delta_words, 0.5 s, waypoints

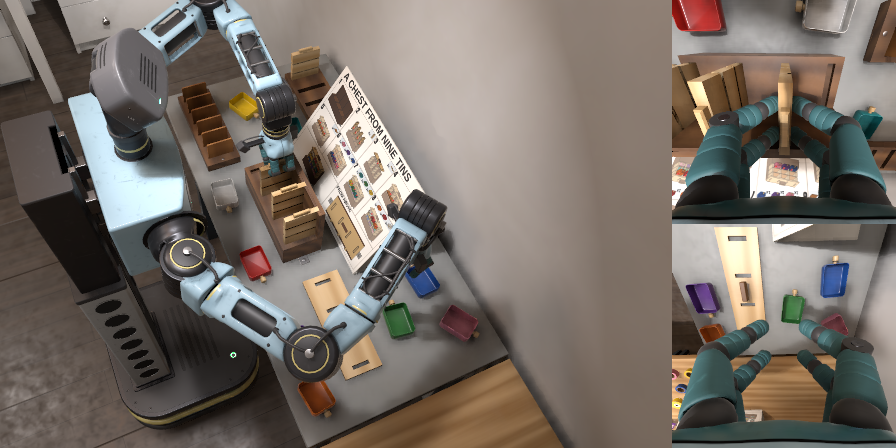R 224 1106 550, 0 100 0, 92 0 40, 29, tips 19 -22 131, 19 22 131, -19 22 131, -19 -22 131. L -45 1180 850, 1 100 0, -42 1 91, 5, tips 19 12 129, 19 -10 130, -19 -10 130, -19 12 130. Base. Camera 1352, 7 86 51, 100 -8 0

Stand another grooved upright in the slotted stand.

R right 0 open 1t500500500i500500500m500500500r500500500 L down 3 tipaway 0 open 2t499502500i500498500m500498500r500502500
